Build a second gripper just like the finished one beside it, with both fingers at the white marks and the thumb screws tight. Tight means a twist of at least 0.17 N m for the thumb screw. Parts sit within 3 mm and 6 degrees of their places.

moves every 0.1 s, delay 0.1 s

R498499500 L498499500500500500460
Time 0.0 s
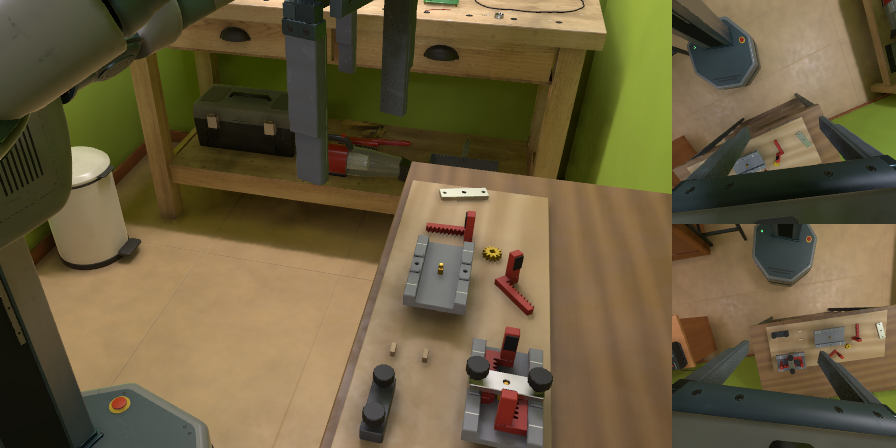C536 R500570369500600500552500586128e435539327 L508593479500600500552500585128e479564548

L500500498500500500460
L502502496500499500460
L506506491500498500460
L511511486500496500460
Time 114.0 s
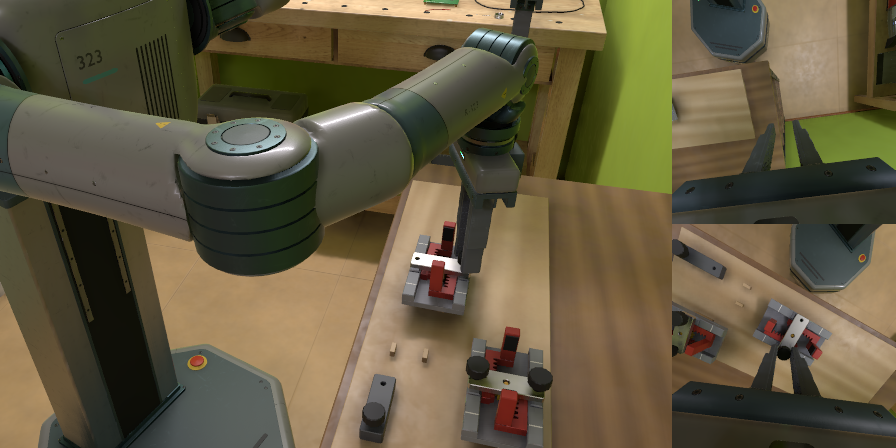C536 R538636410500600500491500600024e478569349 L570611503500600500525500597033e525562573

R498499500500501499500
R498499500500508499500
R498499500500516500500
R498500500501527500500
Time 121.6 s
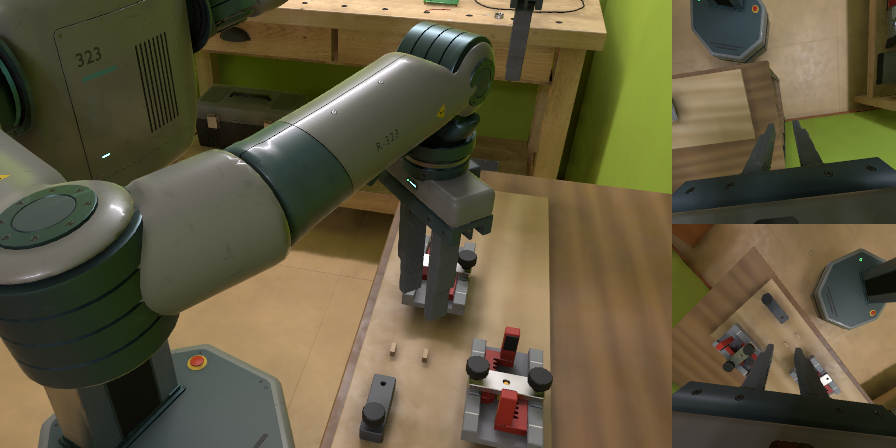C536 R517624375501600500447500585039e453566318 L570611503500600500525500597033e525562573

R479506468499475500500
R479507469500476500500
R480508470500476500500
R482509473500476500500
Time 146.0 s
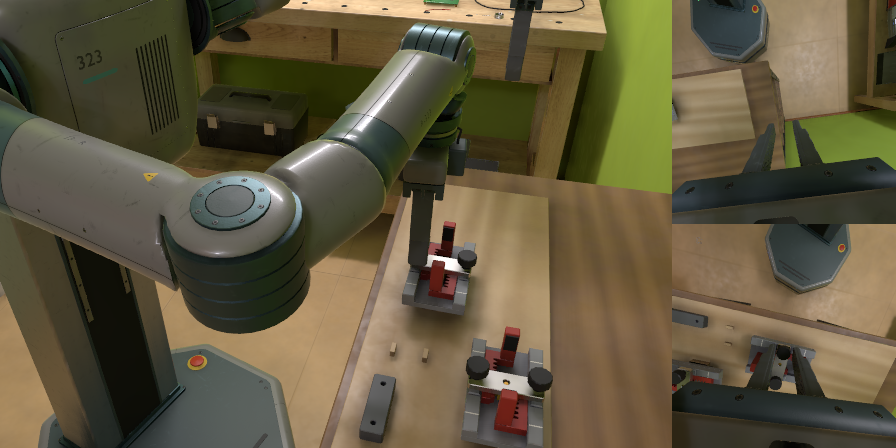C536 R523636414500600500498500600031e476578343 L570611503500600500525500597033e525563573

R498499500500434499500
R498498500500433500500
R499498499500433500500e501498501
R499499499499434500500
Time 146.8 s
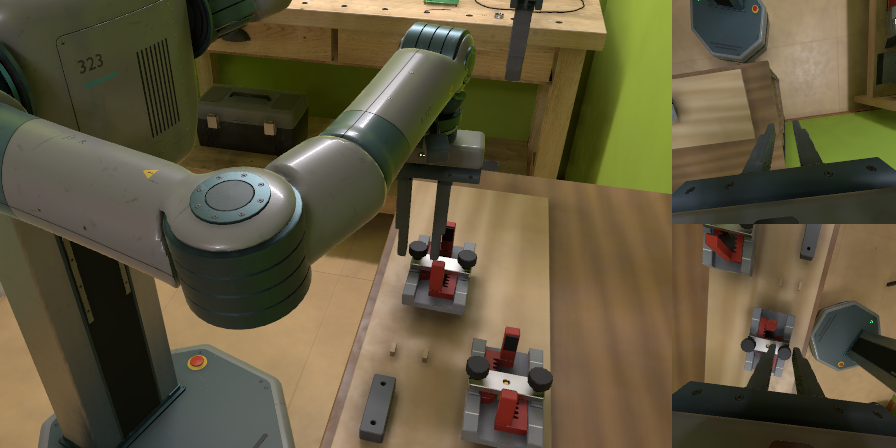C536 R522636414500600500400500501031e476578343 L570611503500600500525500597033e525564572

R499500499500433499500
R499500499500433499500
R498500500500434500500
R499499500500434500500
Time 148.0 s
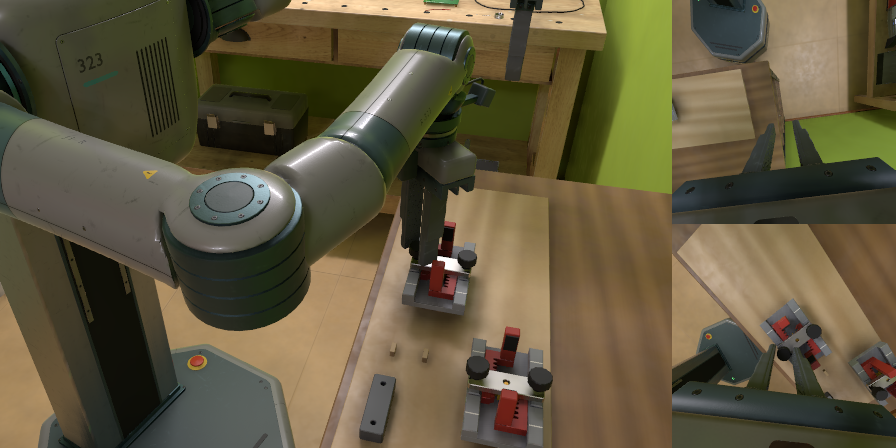C536 R522636414500600500556500417031e476578343 L570611503500600500525500597033e525563573

R498499499500491500500
hold
hold
hold
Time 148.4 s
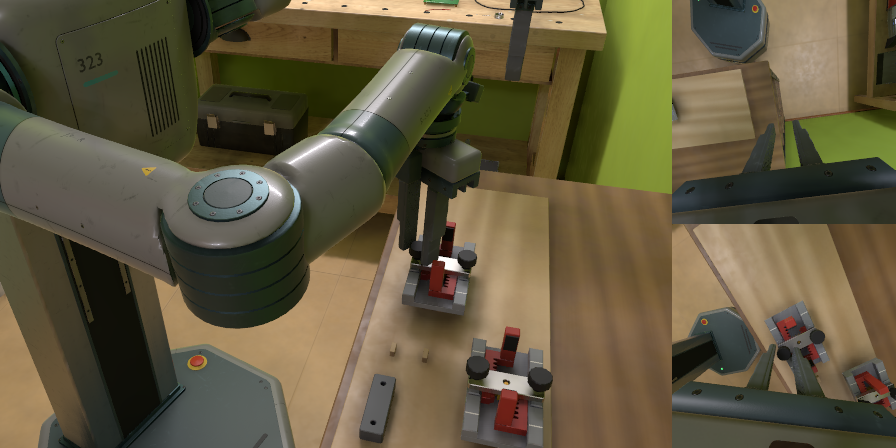C536 R522636413500600500563500422031e475577343 L570611503500600500525500597033e525563573

R499499500500500500497
hold
R499499500500500500497
hold
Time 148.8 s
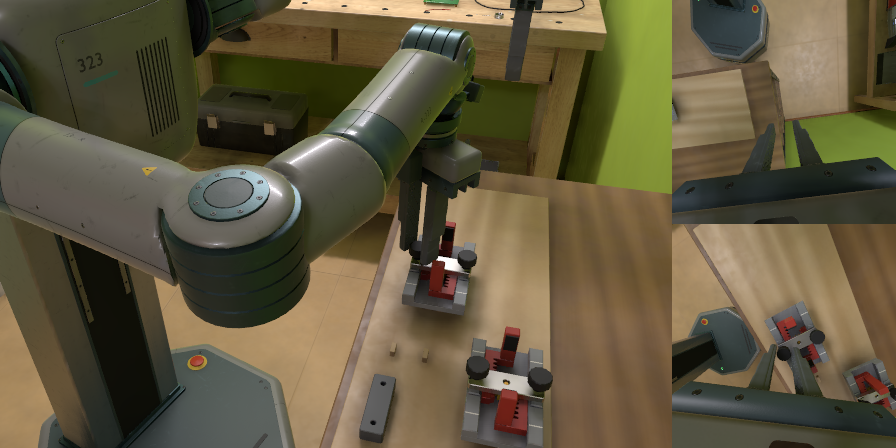C536 R522636414500600500563500422025e476577343 L570611503500600500525500597033e525563573

R499499499500500499497
hold
R499499499500502500500
R499499500500512500500
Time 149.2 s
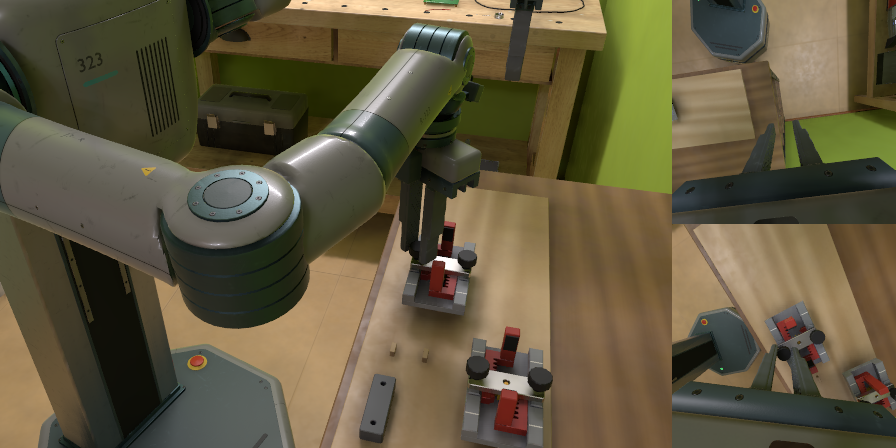C536 R522636414500600500563500422024e475577343 L570611503500600500525500597033e525563573

R499499500500525500500
R499499500500541500500
R499499500500554500500
R499499500500562500500
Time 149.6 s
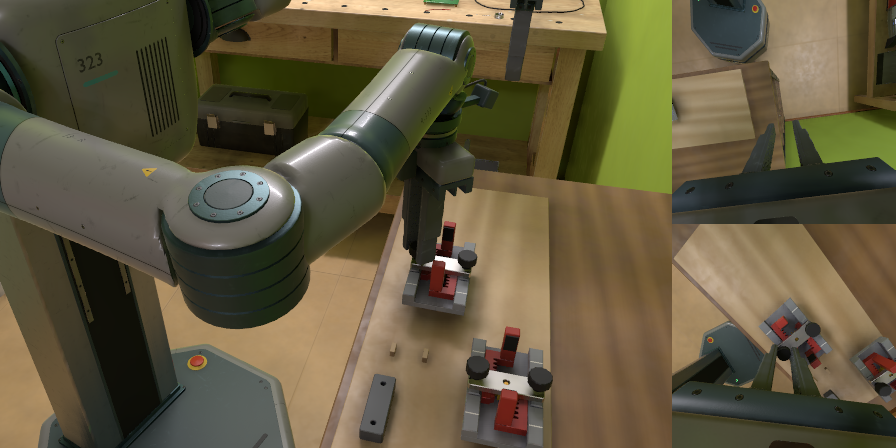C536 R522636414500600500527500404024e476577343 L570611503500600500525500597033e525563573

R499499500500565499500
R499499500500566499500e501499501
R499499500500566500500
R499499500501566500500
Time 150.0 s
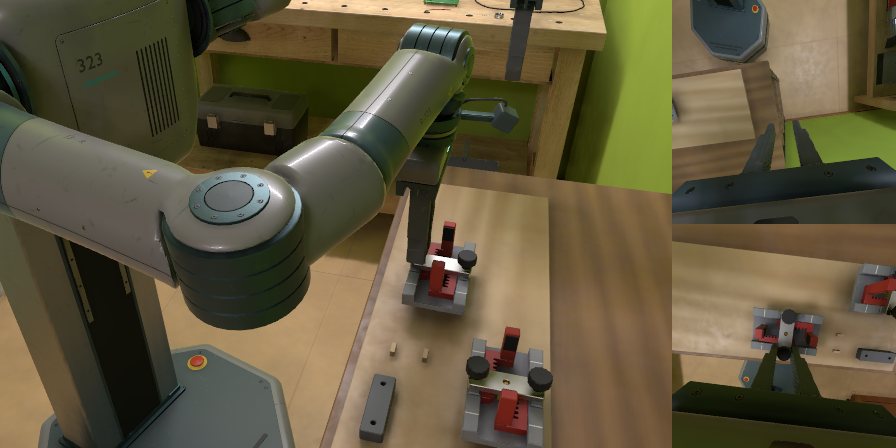C536 R522636414500600500453500412024e476577343 L570611503500600500525500597033e525563573

R499499500501566500500
R499499500500567499500
R499499500500567500500
R499499500500567500500e501499501
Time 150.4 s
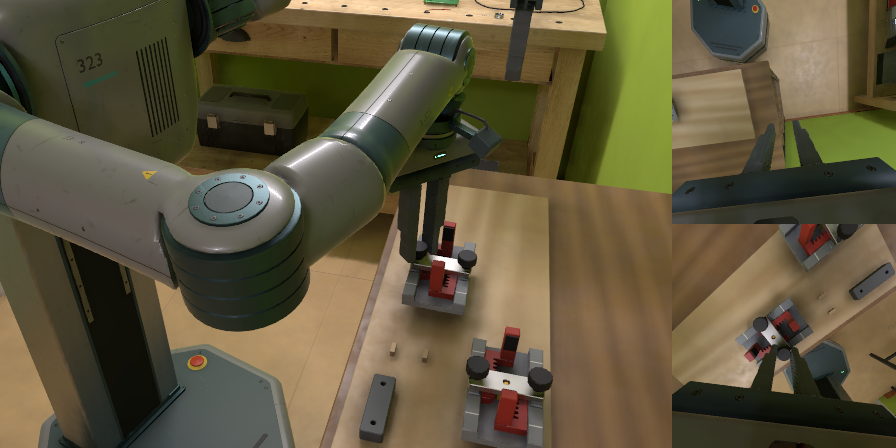C536 R522636414500600500405500470024e476578343 L570611503500600500525500597033e525563573

R499499500500566500500
R499499500500566500500
R499499500500566500500
R499499500500566499500
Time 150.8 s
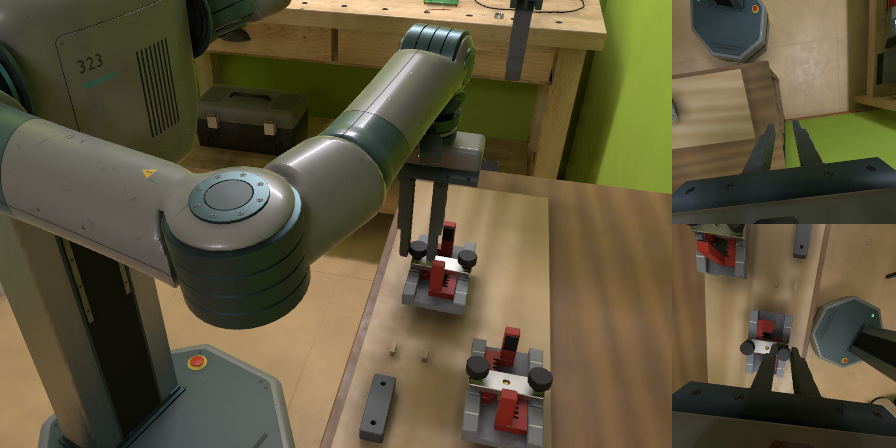C536 R522636414500600500410500544024e476578343 L570611503500600500525500597033e525564573

R499499500500566499500
R499499500501567499500
R499499500501567500500
R499499499501567500500e500499500
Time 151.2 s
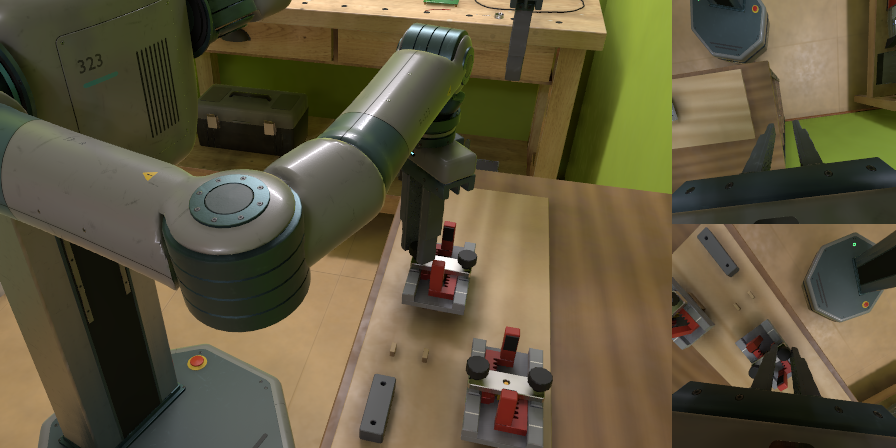C536 R522636414500600500467500594024e475579343 L570611503500600500525500597033e525564573

R499499499500566500500
R499499499500566500500
R499498500500566500500
R499498500500566500500
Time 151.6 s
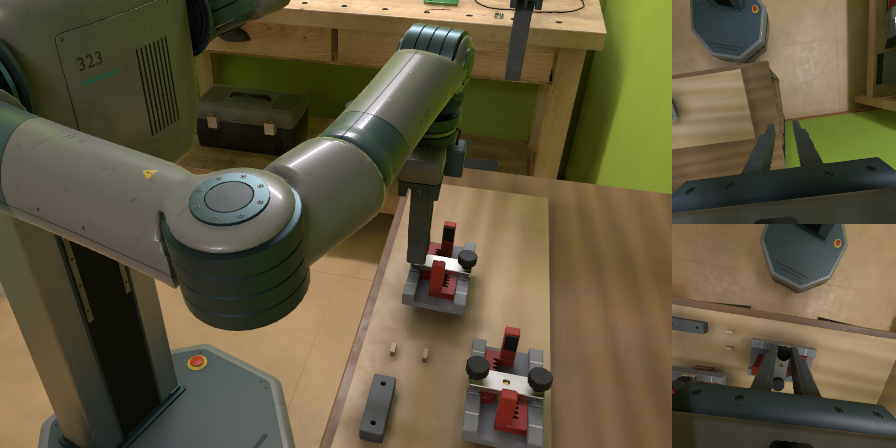C536 R522636414500600500542500591024e476578343 L570611503500600500525500597033e525563573

R499499500500567500500
R499499500500567499500
R498499500500565499500
R498499500501556499500e500500499
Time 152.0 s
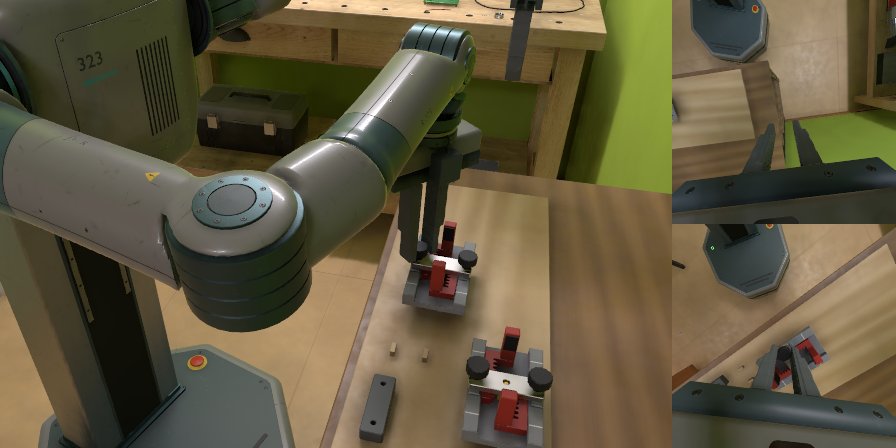C536 R523636414500600499593500536024e476579344 L570611503500600500525500597033e525563573

R499499499501545499500 Le501499499
R499499499501529500500
R499498499500515500500
hold
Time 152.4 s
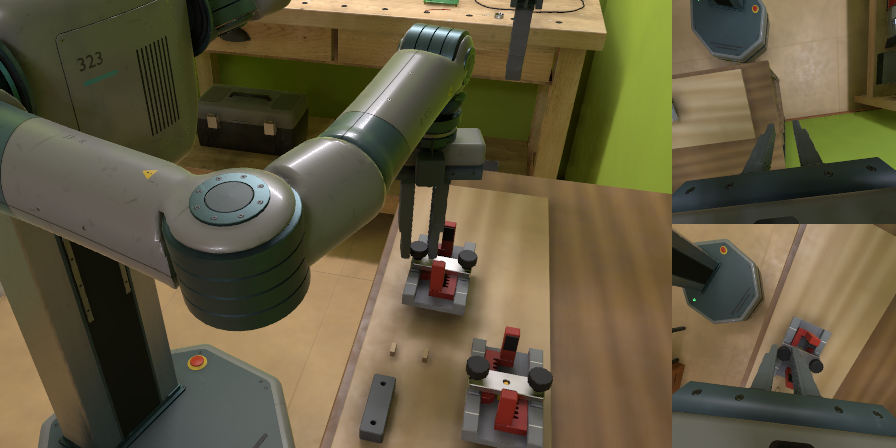C536 R523636414500600500600500495024e475578343 L570611503500600500525500597033e525563573

hold
hold
hold
R499499499500500500507
hold
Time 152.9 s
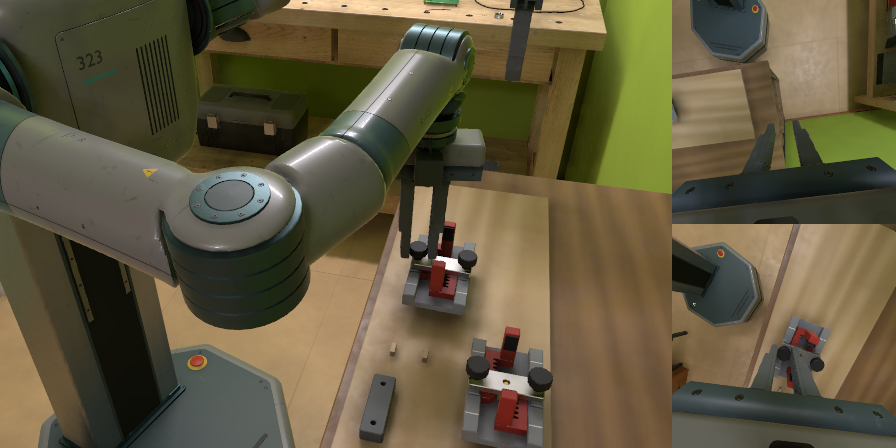C536 R522636414500600500600500494026e476578343 L570611503500600500525500597033e525563573

hold
R498499500
R498499500500493499500
R498499500500482499500
R499499500500467500500
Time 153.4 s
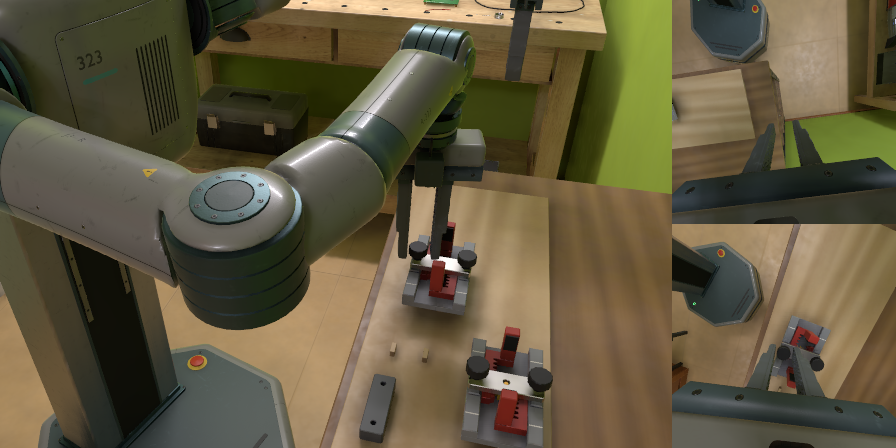C536 R522636414500600500600500498031e475578343 L570611503500600500525500597033e525563573

R499499500500452500500
R499499500500442500500
R498499500500436500500
R498499499500434500500
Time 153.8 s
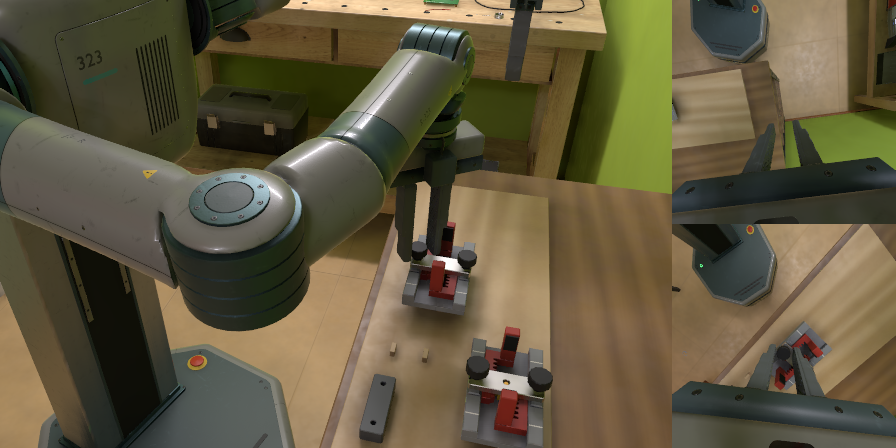C536 R523636414500600500586499551031e475578343 L570611503500600500525500597033e525563573

R498499499500434500500
R499499499500434500500
R499499500499434500500
R499499500499434499500
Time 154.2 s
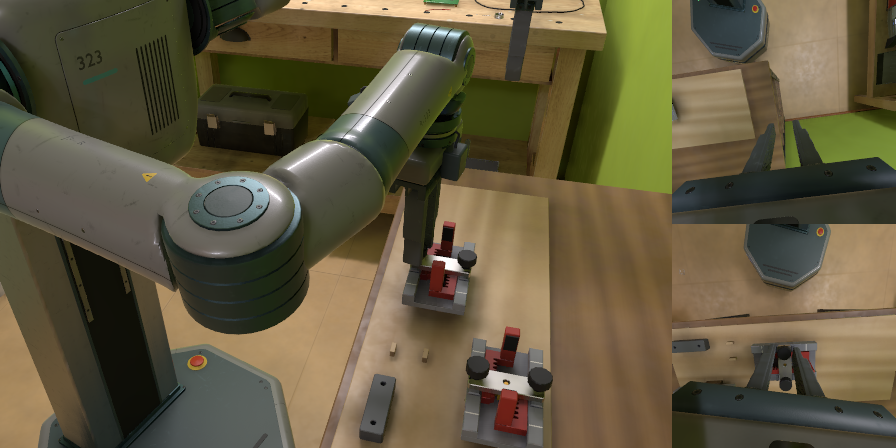C536 R523636414500600501527499596031e475579343 L570611503500600500525500597033e525563573

R499499500500434499500e501497501
R498499500500433500500
R498499500500433500500
R499499500500434500500
